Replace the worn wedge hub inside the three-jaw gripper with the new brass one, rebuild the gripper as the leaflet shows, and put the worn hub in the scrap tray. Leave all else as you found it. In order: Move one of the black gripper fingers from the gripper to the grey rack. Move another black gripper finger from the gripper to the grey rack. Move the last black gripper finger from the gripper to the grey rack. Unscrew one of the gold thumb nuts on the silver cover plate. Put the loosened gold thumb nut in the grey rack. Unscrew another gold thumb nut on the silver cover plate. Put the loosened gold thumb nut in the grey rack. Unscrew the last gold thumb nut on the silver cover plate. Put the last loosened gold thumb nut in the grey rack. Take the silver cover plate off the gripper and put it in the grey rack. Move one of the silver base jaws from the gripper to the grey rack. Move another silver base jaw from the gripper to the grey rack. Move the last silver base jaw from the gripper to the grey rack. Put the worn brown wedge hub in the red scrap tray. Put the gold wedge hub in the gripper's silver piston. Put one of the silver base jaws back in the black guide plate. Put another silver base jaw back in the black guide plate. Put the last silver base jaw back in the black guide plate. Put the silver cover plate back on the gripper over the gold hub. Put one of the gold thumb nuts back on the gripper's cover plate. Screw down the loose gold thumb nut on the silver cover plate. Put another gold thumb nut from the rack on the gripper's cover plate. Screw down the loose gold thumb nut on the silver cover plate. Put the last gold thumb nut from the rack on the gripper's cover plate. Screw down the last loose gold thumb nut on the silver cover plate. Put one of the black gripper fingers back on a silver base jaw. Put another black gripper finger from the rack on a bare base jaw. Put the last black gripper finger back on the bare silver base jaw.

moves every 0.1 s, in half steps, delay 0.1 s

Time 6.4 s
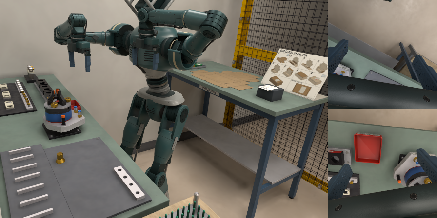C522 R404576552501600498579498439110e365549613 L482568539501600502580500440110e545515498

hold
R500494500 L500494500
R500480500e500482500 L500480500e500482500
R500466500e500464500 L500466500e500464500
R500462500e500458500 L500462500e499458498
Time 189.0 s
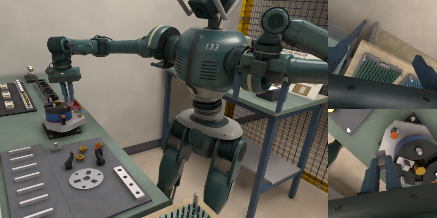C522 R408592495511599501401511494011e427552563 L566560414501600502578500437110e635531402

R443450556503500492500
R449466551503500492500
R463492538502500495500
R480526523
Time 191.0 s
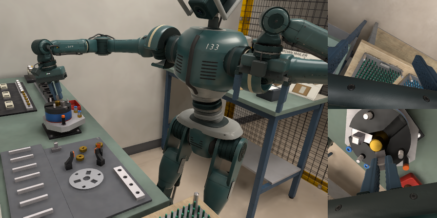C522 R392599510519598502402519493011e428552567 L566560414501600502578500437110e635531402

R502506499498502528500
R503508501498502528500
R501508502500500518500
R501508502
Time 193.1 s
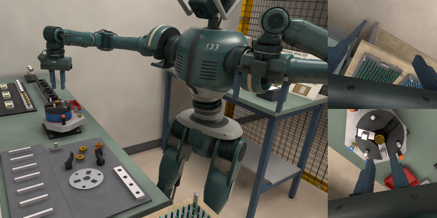C522 R394586508498600500400498500026e430548572 L566560414501600502578500437110e635531402

R520532417500542500500e477524442
R521542410500546500500
R524550411500548500500
R524552413498550501500
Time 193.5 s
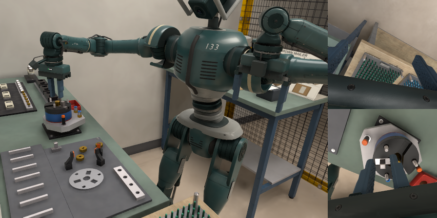C522 R398591492499600502405498530026e425553559 L566560414501600502578500437110e635531402

R524550413498550501500
R525550414500548500500
R524554417500544500500
R523560422498542501500
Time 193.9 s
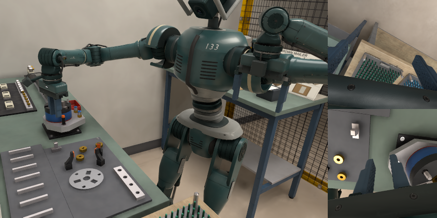C522 R404603473499600502423498563026e423561542 L566560414501600502578500437110e635531402

R517558439498536501500
R510552460500526500500
R504538480500516500500
hold
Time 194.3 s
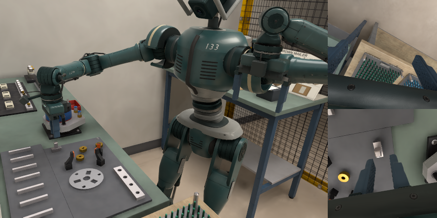C522 R409615459500600502442498582026e425568530 L566560414501600502578500437110e635531402

R500502500
hold
hold
R499516498
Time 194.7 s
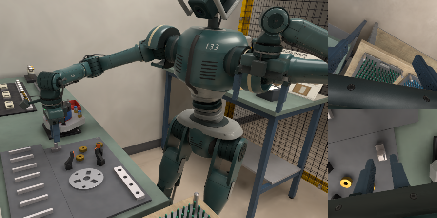C522 R409618458500600502445498583026e425569529 L566560414501600502578500437110e635531402

R500534496
R502534495500498500500
R501524497
R502512499
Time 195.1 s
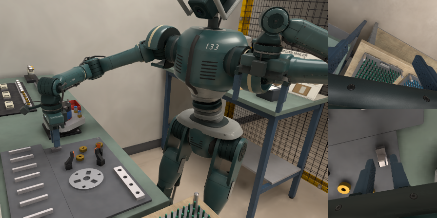C522 R409623458500600502444498583026e426571529 L566560414501600502578500437110e635531402

hold
R500500500
hold
R500500500500500500474
hold
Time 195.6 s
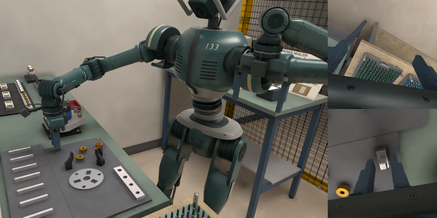C522 R409624457500600502444498583026e426571529 L566560414501600502578500437110e635531402

hold
hold
hold
hold
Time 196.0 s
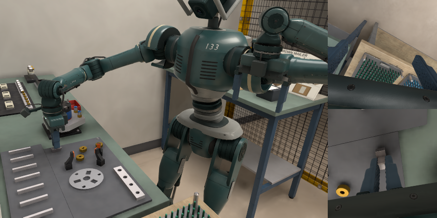C522 R409624457500600502444498583011e426571529 L566560414501600502578500437110e635531402

R500496500
R499480503
R496458506501500502500
R487438524504500503500
R478426546506502504500
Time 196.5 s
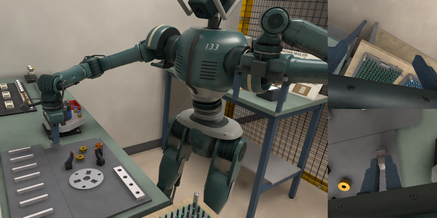C522 R409618459499600502444497583011e426570529 L566560414501600502578500437110e635531402

R472424562507502505500
R468428571509500505500
R467432574511500504500
R465434575510500506500
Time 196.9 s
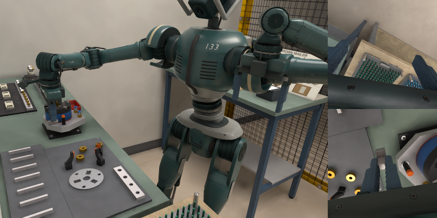C522 R402602473495600508445491583011e423562538 L566560414501600502578500437110e635531402

R464436577510500506500
R466436576509500505500e499456545
R467446574509500505500e502456546
R470462566509500505500
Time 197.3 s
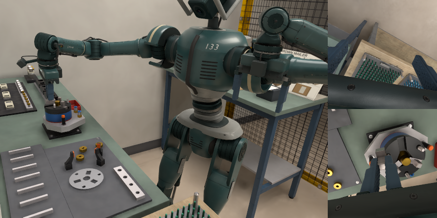C522 R395589487491599514445483582011e423554548 L566560414501600502578500437110e635531402

R477490549506502504500
R485518529504502503500
R494540514
R497550504
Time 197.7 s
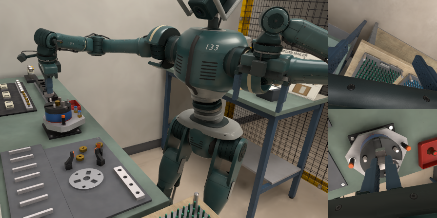C522 R390588499488598519446478581011e424550555 L566560414501600502578500437110e635531402

R500542500
R500528500
hold
hold
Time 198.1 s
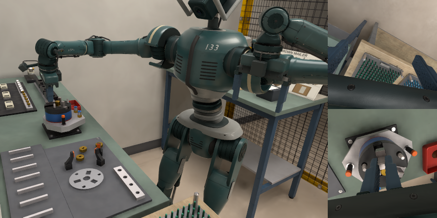C522 R390596499488598519446478581011e424552557 L566560414501600502578500437110e635531402

R500500500
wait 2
R502506499
R502512499
R503508496
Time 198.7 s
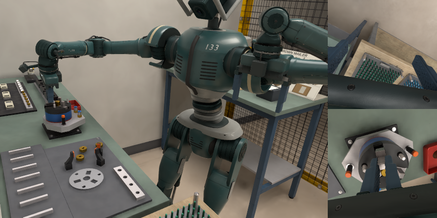C522 R390597499488598519446478582011e425553557 L566560414501600502578500437110e635531402

R502504495
R503502496
R501504497
R500504500490498494500
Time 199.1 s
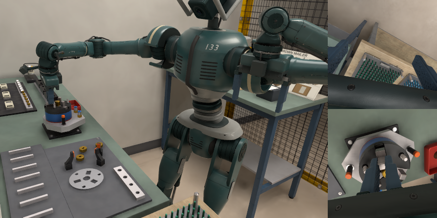C522 R390598498488597519447477581011e424553556 L566560414501600502578500437110e635531402

R502504504481498489500
R500506504477500484500
R498508505477500484500
R495508503487500491500
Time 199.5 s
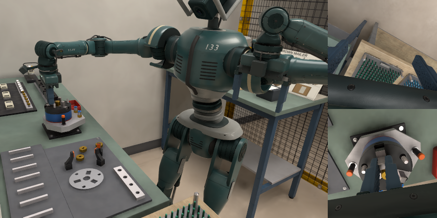C522 R390599499497600506445494583011e426552561 L566560414501600502578500437110e635531402

R496508502
R497506499
R497504499
hold
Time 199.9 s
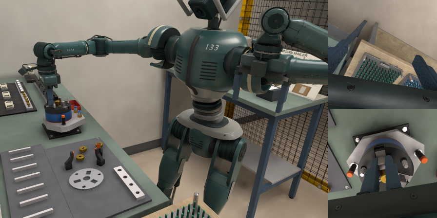C522 R389601499499600502444498583011e427552563 L566560414501600502578500437110e635531402

hold
R500502500500500500516
hold
hold
hold
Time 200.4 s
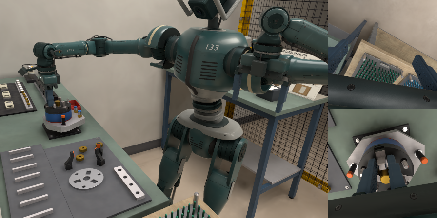C522 R389601500500600502444498583024e427553563 L566560414501600502578500437110e635531402

R500496500
R498478501
R497462499
R500470500
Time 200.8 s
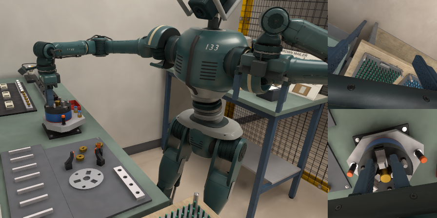C522 R389599500500600502444498583027e426552562 L566560414501600502578500437110e635531402

hold
hold
hold
R504484494500496500540
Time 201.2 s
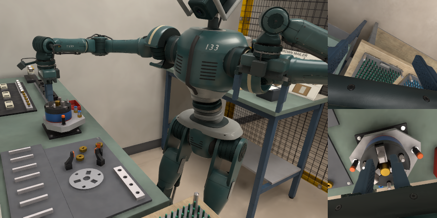C522 R389595500500600502444498583027e426551562 L566560414501600502578500437110e635531402

R512472483500488500540
R528478462500478500540
R544494443500470500540
R554510427500464500540
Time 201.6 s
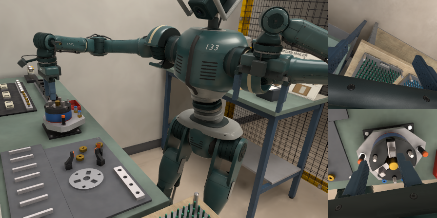C522 R393591494499600502435498576053e425551560 L566560414501600502578500437110e635531402

R558520419500460500540
R558526417500458500540
R556528418500456500535
R556528418499454498500
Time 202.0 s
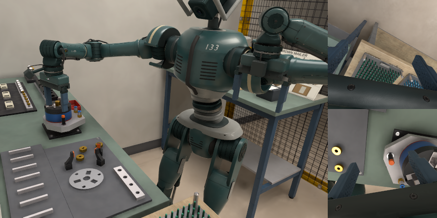C522 R405596476499600502415498552089e423556548 L566560414501600502578500437110e635531402

R556528418500452500500
R558530417500452500500
R558530417500452500500
R559530420497452499500
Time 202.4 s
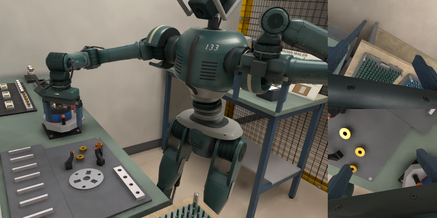C522 R417602457498600502402498518110e423560532 L566560414501600502578500437110e635531402

R560530422497452499500
R557528421500452500500
R555528420500454500500
R556528418498458501500
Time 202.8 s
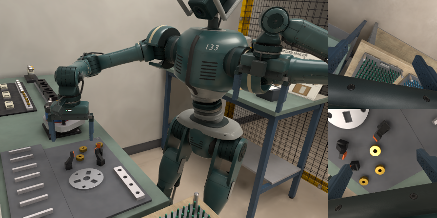C522 R430609439498600501402499481110e426564515 L566560414501600502578500437110e635531402

R555532420498460501500
R553540426500464500500
R547548433500468500500
R531550454498476501500
